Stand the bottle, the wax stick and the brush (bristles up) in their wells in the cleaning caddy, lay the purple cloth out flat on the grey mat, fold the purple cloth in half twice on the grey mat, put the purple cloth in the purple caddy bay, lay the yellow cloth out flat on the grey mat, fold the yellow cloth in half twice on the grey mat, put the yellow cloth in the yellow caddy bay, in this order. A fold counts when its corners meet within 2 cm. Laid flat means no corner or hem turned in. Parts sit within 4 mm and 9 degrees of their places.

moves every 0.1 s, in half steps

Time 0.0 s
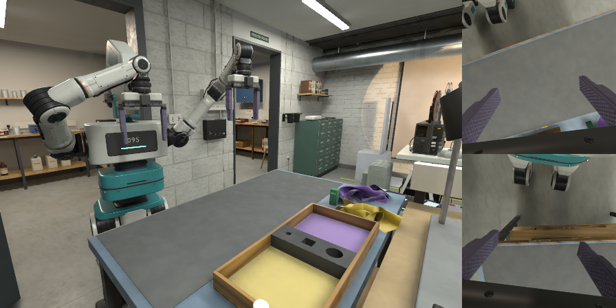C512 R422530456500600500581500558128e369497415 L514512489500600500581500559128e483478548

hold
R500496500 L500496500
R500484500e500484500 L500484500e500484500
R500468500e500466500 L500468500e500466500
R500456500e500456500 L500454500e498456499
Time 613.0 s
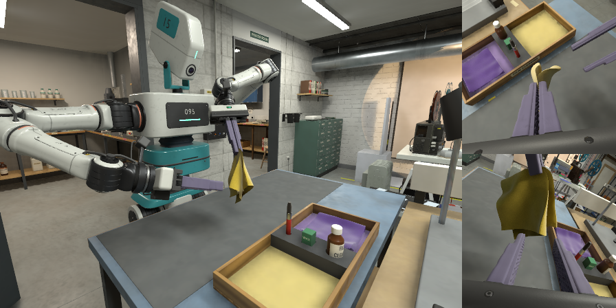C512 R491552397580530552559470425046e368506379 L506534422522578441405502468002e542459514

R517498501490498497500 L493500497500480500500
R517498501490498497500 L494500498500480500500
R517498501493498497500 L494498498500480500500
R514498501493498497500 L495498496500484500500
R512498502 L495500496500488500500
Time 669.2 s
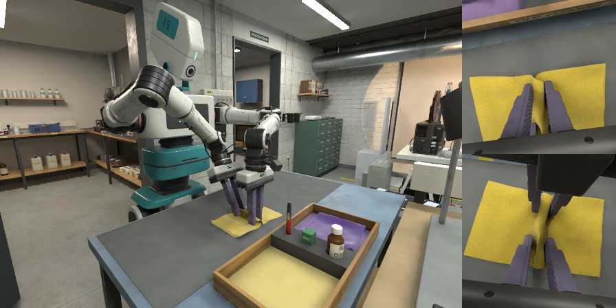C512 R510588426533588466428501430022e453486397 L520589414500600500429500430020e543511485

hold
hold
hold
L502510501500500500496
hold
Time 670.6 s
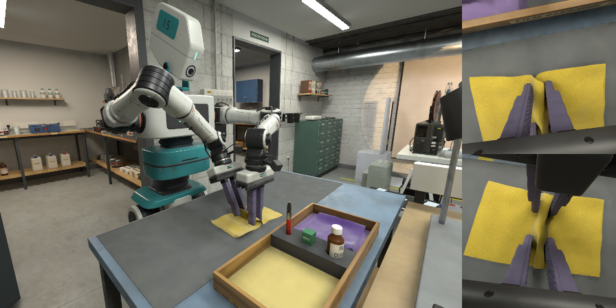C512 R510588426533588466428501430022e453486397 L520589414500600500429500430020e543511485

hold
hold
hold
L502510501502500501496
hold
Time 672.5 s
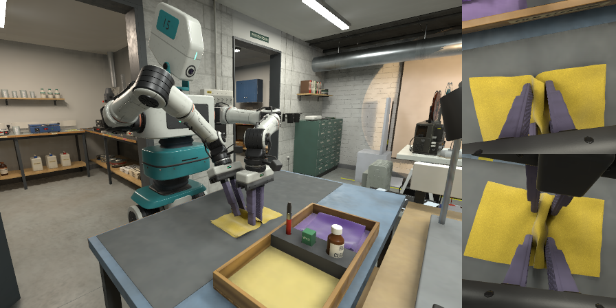C512 R510588426533588466428500430022e453486397 L520589414501600500429501430023e543511485

L502510501502500501500
hold
hold
hold
L503510503500500500505
hold
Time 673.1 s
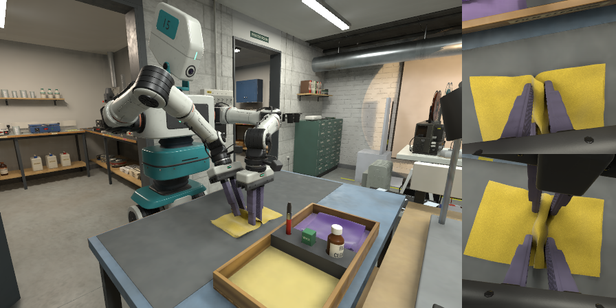C512 R510588426533588466428501430022e453486397 L520589414500600500429500430020e543511485

hold
L502510501503500500497
hold
L502510501500500500495
hold
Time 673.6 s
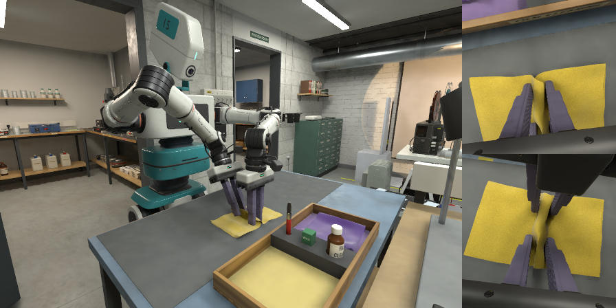C512 R510588426533588466428501430022e453486397 L520589414500600500429500430020e543511485

hold
R498508499500500500495 L502510501503500500495
hold
L502510501500500500500
R498508499500500503497
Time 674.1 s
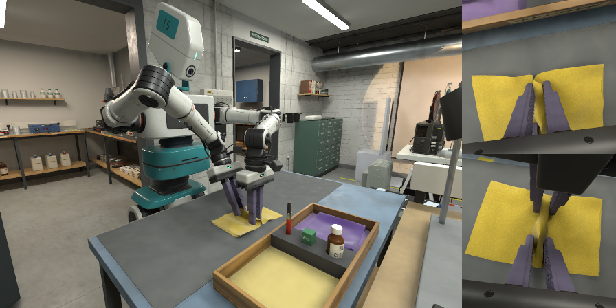C512 R509588426534588466428501430018e453486397 L520589414500600500429500430015e543511485

hold
hold
L502510501500500500504
hold
hold
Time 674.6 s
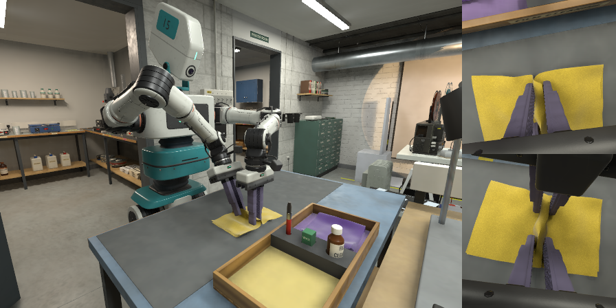C512 R509588426533588466428500430015e453486397 L520589414500600500429500430017e543511486

R497508500502500501504
L502510501503500500495
hold
R500508500502500501495
hold
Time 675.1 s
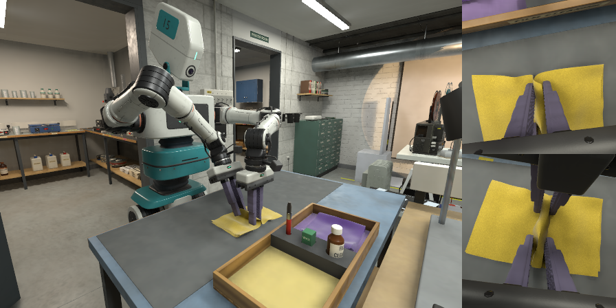C512 R509588427534588466428501430019e453486397 L520589414500600500429500430015e543511485

hold
L503510503500498500495
hold
R498508499500500503495
hold
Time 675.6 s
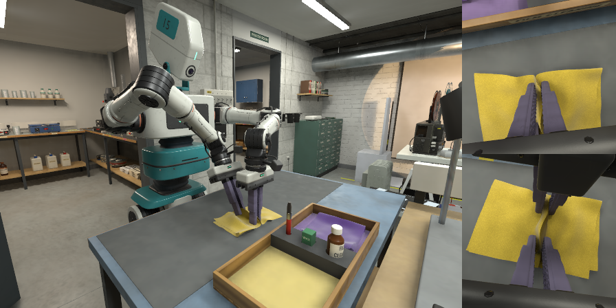C512 R510588427533588466429501430011e453486397 L520589414500600500429500429010e543511485

R498508499500500500497
hold
hold
hold
R501502498500500500500 L501502498500500500500
hold
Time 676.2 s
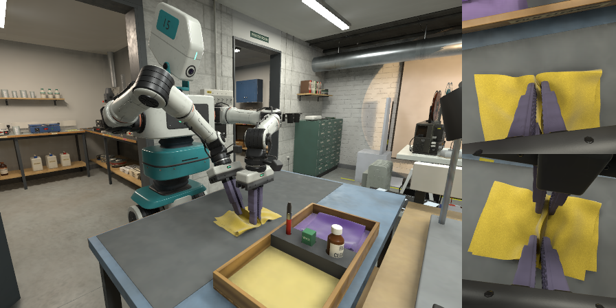C512 R510588426534588466429501430008e453486397 L520589414500600500429500430009e543511485

hold
R500502500
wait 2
R500502500500500500505
R500504500
R501504498 L500504500
L500506500
R501504498500500500496
hold
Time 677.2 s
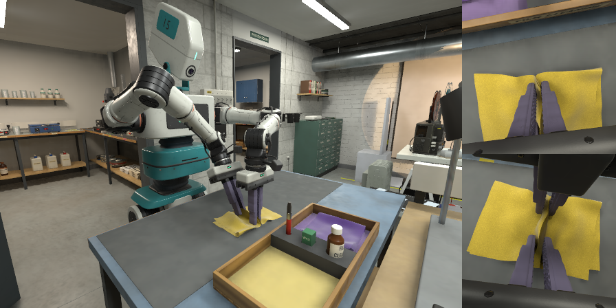C512 R510588426534588466429501430013e453486397 L520589414500600500429500429009e543511485

R501506498
hold
hold
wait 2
R501500498 L501502498
R501500498500500500504
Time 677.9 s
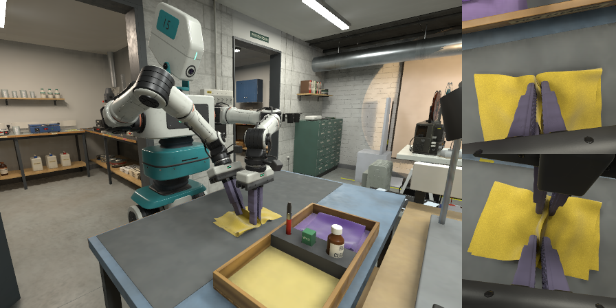C512 R510588426534588466429501430009e453486397 L520589414500600500429500430009e543511485

R501502498
hold
L500502500
R500502500500500500513 L500502500500500500516
hold
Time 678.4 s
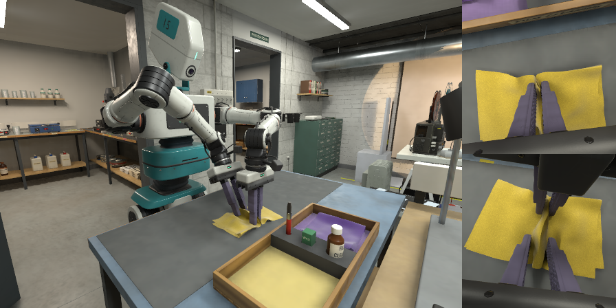C512 R510588426535587466429501430026e453486397 L520589414500600500429500430009e543511485

hold
hold
hold
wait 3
R500500500500500500518 L500502500500500500519
hold
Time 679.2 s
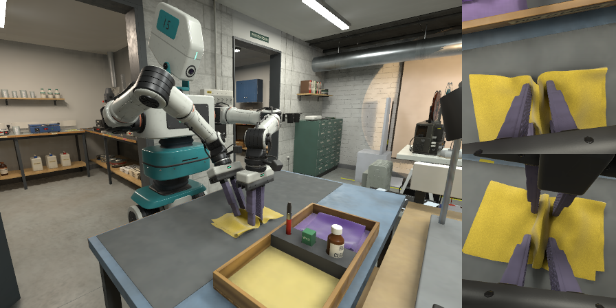C512 R510588426535587466429501430028e453486397 L520589414500600500429500430027e543511485

hold
hold
hold
hold
R501502498500500500518 L500502500500500500516
hold
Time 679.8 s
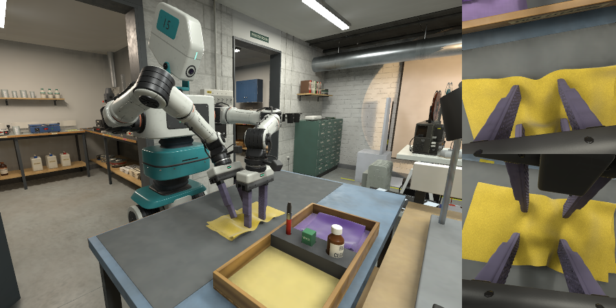C512 R510588426535587466429501430062e453487397 L520589414500600500429500430060e543511485

hold
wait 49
R500502500502500501527 L500502500500500500517
hold
hold
R501504498
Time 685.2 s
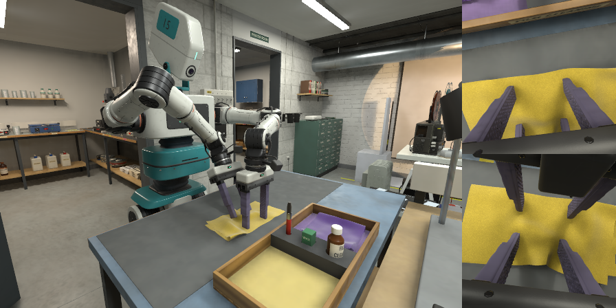C512 R510588426534588466429501430073e453487397 L520589414500600500429500430077e543511485

hold
hold
hold
hold
L500504500
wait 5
R500500500 L502506501
R500496500
R496488499498500496500 L500506500499500502500
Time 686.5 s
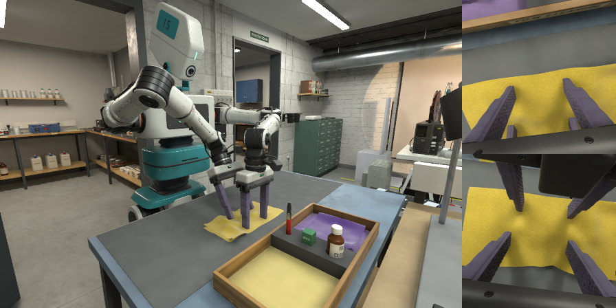C512 R510588426534588466429501430089e453486397 L520589414500600500429500430077e543511485

R490482497495498493500
R480482496490498490500 L500506500497500503500
R471486494487498484500 L500504500495500506500
R465490495485496480500 L500504500495500506500
R464494494482496478500 L500504500495500506500
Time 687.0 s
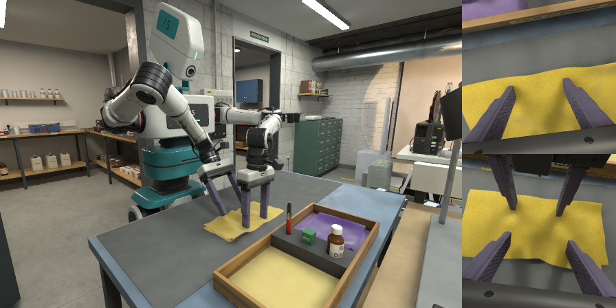C512 R503583425546579459431503428089e452484397 L520589414498600498429497430077e544512487

R465500495481496476500e528518520 L500504500495500506500
R470502496482496478500
R474506497484496482500
R480508496487498484500
R486508499490500490500
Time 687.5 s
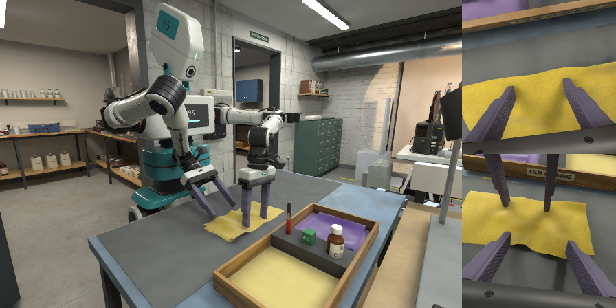C512 R496584424560563451434505425089e460493402 L520588414496600496429494430077e545512488

R493508499495500493500
R498506499497500497500
R500504500
hold
R501502498500500500500
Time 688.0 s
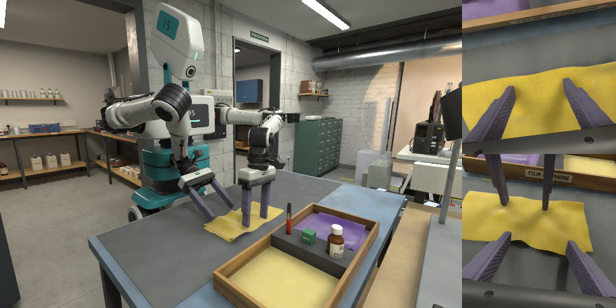C512 R494585424563558449434505425089e462496404 L520588414496600496429494430077e545512488

hold
hold
R501502498
R501504498
R503506497
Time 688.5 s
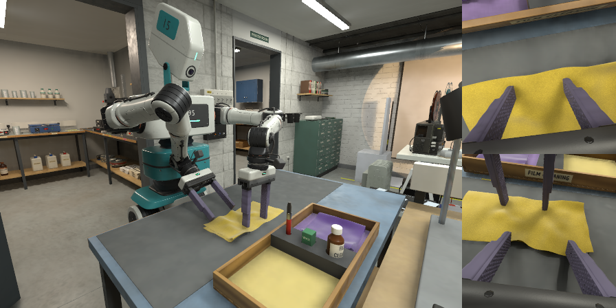C512 R495586424563558449434505425089e462496404 L520588414496600496429494430077e545512488

R503506497
R501506498
R500504500
R500504500
hold
hold
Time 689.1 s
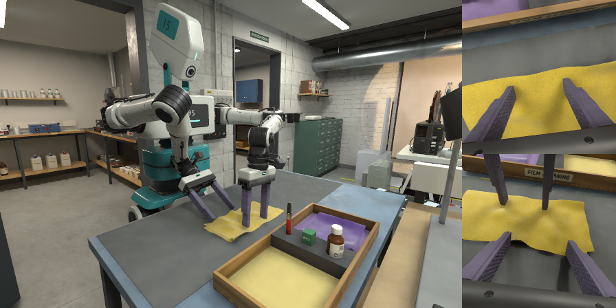C512 R495587424563557448434505425089e462497404 L520588414496600496429494430077e545512488

R498504499
R498504496
R497504495
R497504495
R498504493e500494500
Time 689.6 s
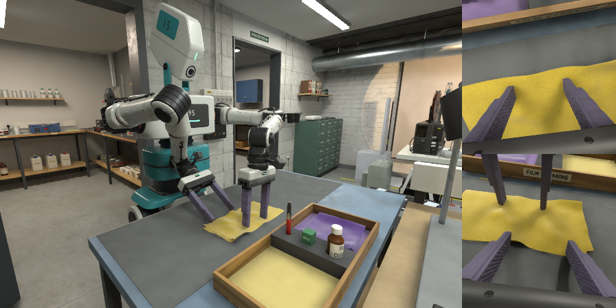C512 R494587423563557448434505425089e462497403 L520588414496600496429494430077e545512488

R498504493
R498504493
R496504492
R498504490
R498504493
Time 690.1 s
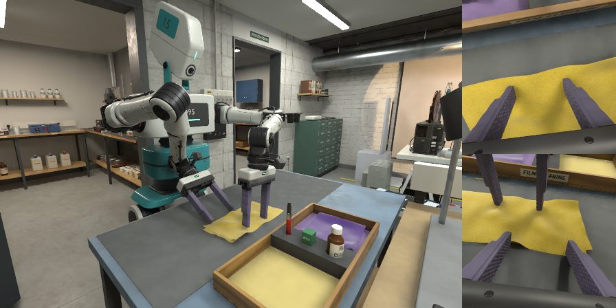C512 R494587421563557448434505425089e461496403 L520588414496600496429494430077e545512488

R497506495e492506491
R498506496e489510486
R498506496
hold
hold
hold
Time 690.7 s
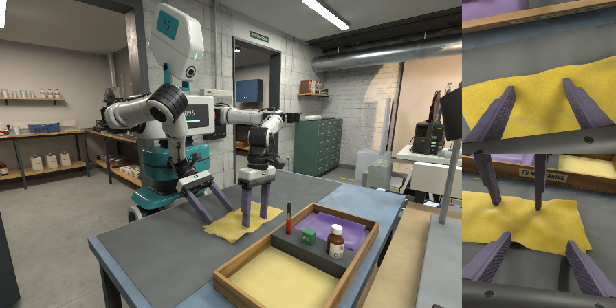C512 R494587420564557448435504425089e460497401 L520588414496600496429494430077e545512488

R498502499504498501500e489498486
R498496499505496504500e477492474
R498486499508494506500 L501506498499500502500
R500478500509490508500e455464466
R500480500508492506500e458474466
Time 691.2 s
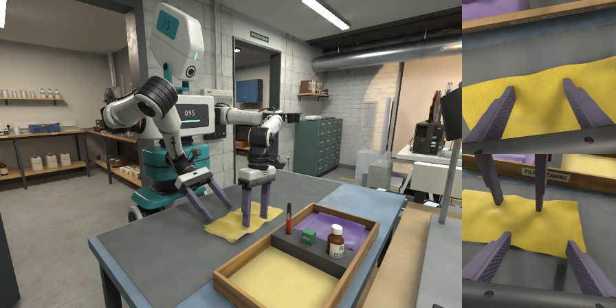C512 R493584420563562454438505422089e453492395 L520588414496600496429494430077e545512488

R500488500505494504500e469490475
R500494500
hold
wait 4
R501502498
hold
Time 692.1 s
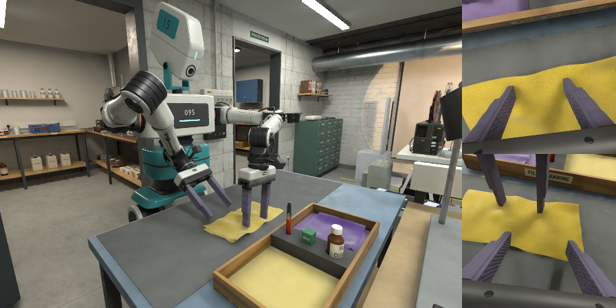C512 R493582420563564457440506420089e449490391 L520588414496600496429494429077e545512488

hold
hold
R499500494502498501495e482498488
R499500486505496504500e460494473
R496500476508492506500e430486456
R494498467511488512500e401478448
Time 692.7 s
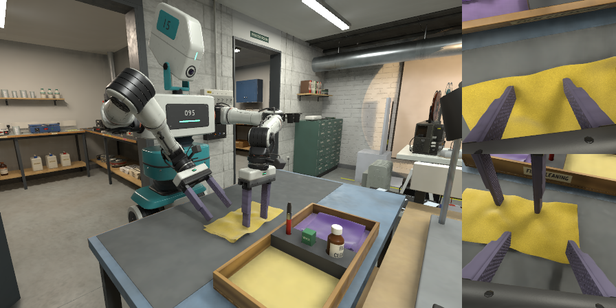C512 R492582417563567461443507418086e440489386 L520588414496600496429494429077e545512488

R491496457514484514495e368474444
R489494450516480515500e350478456
R488494449516480515495e355482472
R489494450516480515500e377484490
R489494450517480517495e405478503
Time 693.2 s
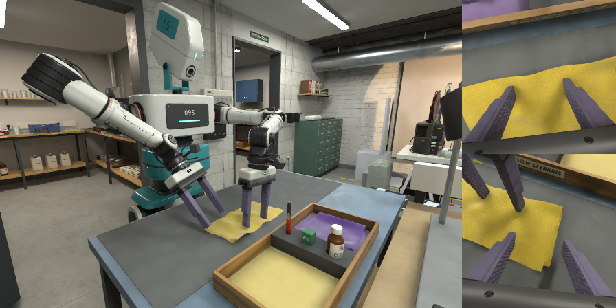C512 R489581404557580482456511411076e404483376 L520588414496600496429494429077e545512489

R489494450517480517500e434470511
R491494451514480514495e460472511
R491492454513482513500e472486506
R492492452514484514495e476508498
R495494452514482514500e479536491
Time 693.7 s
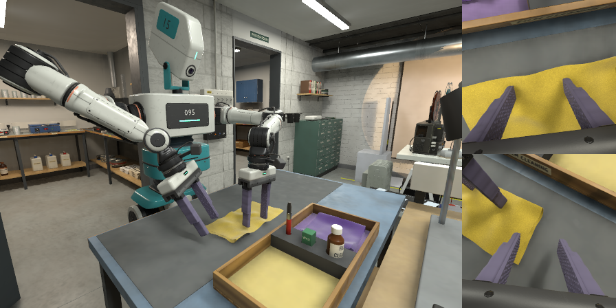C512 R487578390547588503469520407061e392480378 L520588414496600496429494430077e545512489

R499496460516480515495e494550485
R506498471517478517500e517546483
R516500480517478517495e541538484
R526504490516480515500
R531506497516480515495
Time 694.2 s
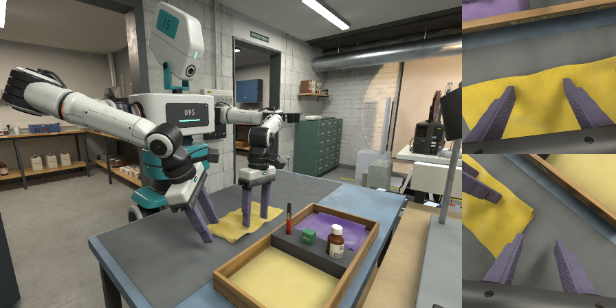C512 R490578382531592525484531406051e399491374 L520588414496600496429494429077e545512488

R535506498516480515500
R537508499516480515495
R537508499514480514500
R535508498514482514495
R535508498514482514500
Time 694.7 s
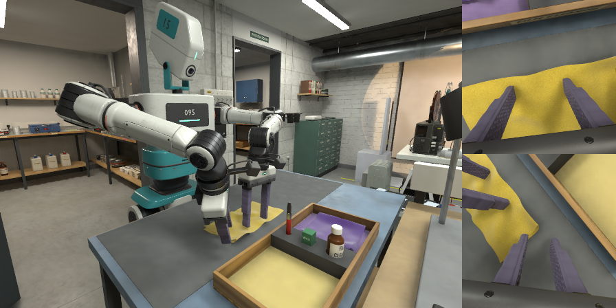C512 R499579382510589544496544411036e424498376 L520588414496600496429494429077e545512488

R531510500511484512495
R522514505508490509500
R512518507505494507496
R506520508
R505518507
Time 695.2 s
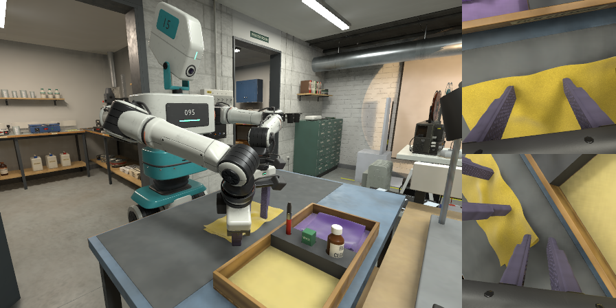C512 R504583384499586551501551414027e440507383 L520588414496600496429494429077e545512488

R502512504
R500506503
hold
hold
hold
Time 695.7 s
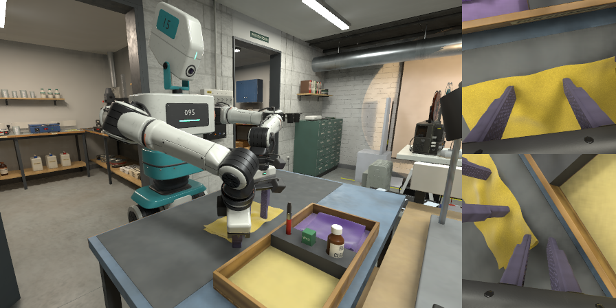C512 R504585385499586551501551414027e440507383 L520588414496600496429494430077e545512488

R501502498500498500500 L500506500497500503500
R502502501500494500500 L500504500496500505500
R503502505497488500500 L500504500492500506500
R504500508497484500500 L500502500491500508500
R505500509497482500500 L502502501490500510500
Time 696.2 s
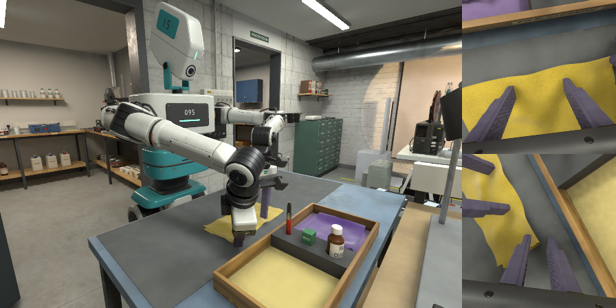C512 R505585386494587549510550414027e443508385 L520588414492599491430488430077e547513491

R505504509498480499500 L502502501488500511500
R505504509498478499500 L502502501488500511500
R506502508496480499500 L502502501491500511500
R506504508496482499500 L502502501491500511500
R504504508497482500500 L500500500490500510500
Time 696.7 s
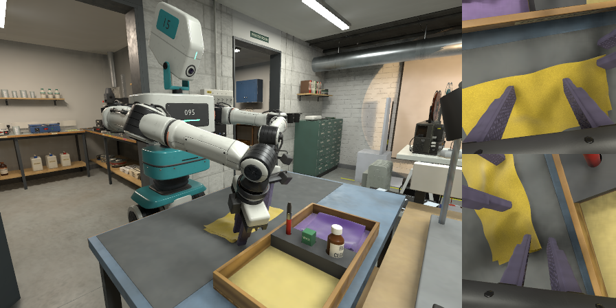C512 R506586388487588545525547415027e449509389 L520586414484597483431477431077e552515498

R502506507499486502500 L500502500491502508500
R501506506500492500500 L500504500495502506500
R499506502500496500500 L500506500497500503500
R498506499 L500506500
hold
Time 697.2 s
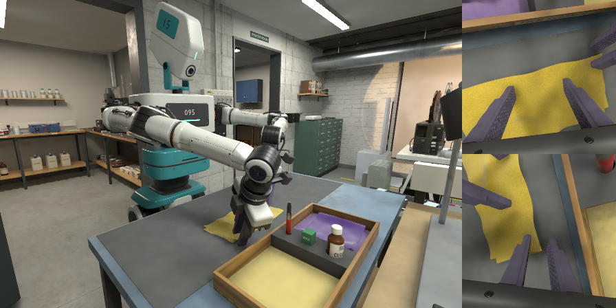C512 R506587390483588544531547417026e451510391 L520586414480596480432472432077e553516501

R500504500
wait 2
R499504502500500500500
R496504505
R494504508
R490504510
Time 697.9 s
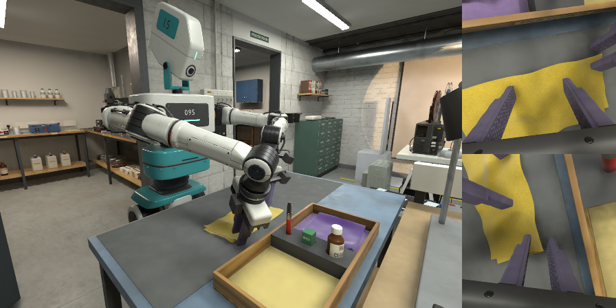C512 R505587390484589543531546417027e450509390 L520586414480596480432472432077e553516501

R488504511
R487504513
R487504513
R488502511
R491502508
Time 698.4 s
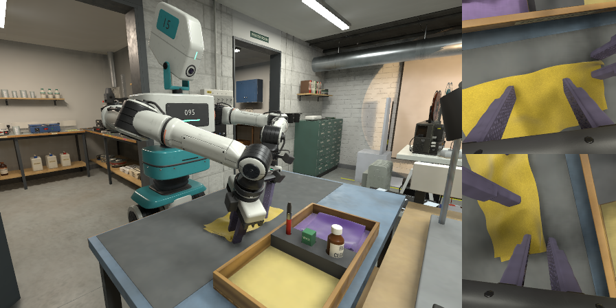C512 R503587393484589543532546417027e445506386 L520586414480596480432472432077e553516501

R495502506
R497502503
hold
hold
R500502500498498499500 L502502501
R500502500497496497500 L503496503499500502500
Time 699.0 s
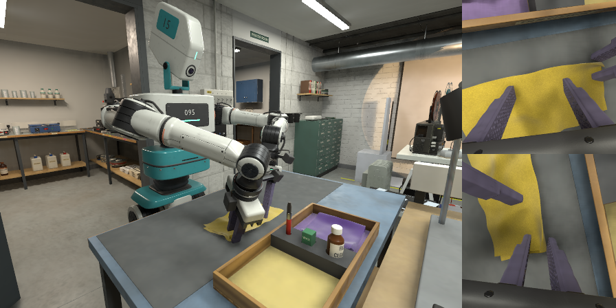C512 R502587393484589543532546417026e444506386 L520586415480596480432472432077e553516501

R501502498497494495500 L506486505
R503500497495492491500 L508476509
R504502498492488488500 L515470517497500503500
R503502497490486487500 L521470522496500505500
R503502497489484486500 L527472530495500506500
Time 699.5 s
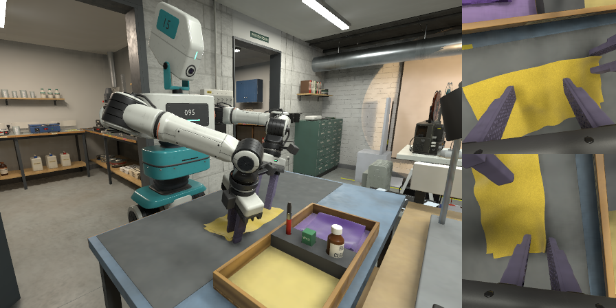C512 R502587393489593534545535418027e440502383 L524579419478595477433468433077e556514507

R501502498489484486500 L531476538494498508500e522492559
R500502497489486486500e479476491 L535478546492498509500
R500504497489486486500 L538476549491498511500
R500504500490484487500 L536476550491500511500
R500504500490484487500 L535476549491500511500
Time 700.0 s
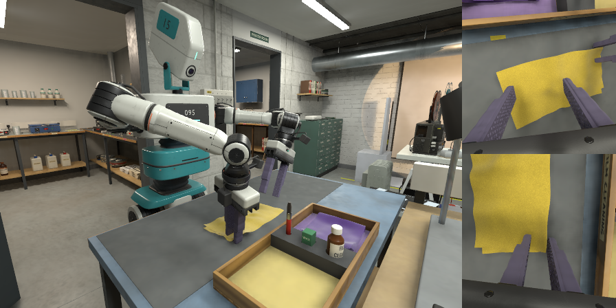C512 R502588392497597523560521422026e434497381 L533572431471591470437458435077e561514527

R500504500492488488500 L530480542492498509500
R498504499493490489500 L523486535494498508500
R498504499495492493500 L517490524496500505500
R500502500497496497500 L511492512499500504500
L506498505
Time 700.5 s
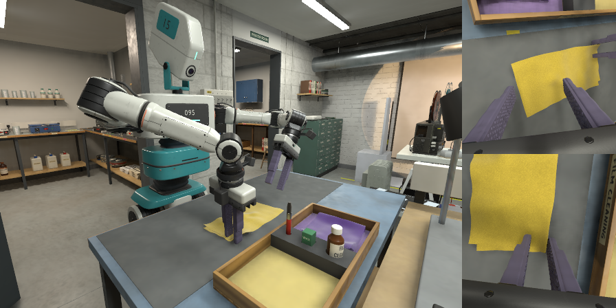C512 R502589392503599517567511427026e430495379 L539568439465587464441450437077e562515539

hold
hold
hold
R501502498500498500494
R503502497
hold
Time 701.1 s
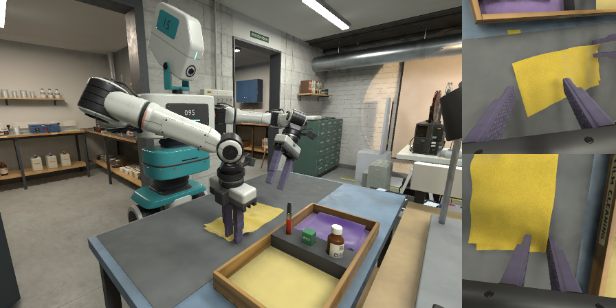C512 R502589392503598517568511428026e431495379 L540568439465587465441450437077e562515539

hold
hold
R501502498500502500494
hold
R500500500500500500497
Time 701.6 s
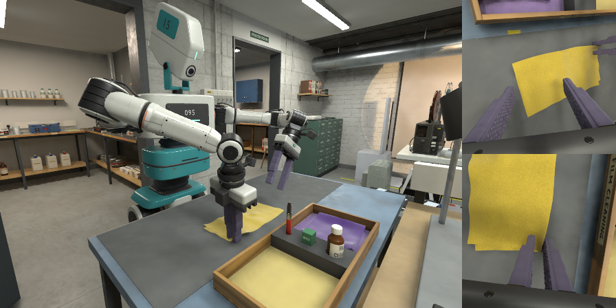C512 R503589392503598517567511427011e431495379 L540568439465587465441450437077e562515539

hold
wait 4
R500500500500500500505
hold
hold
R500500500500500500497
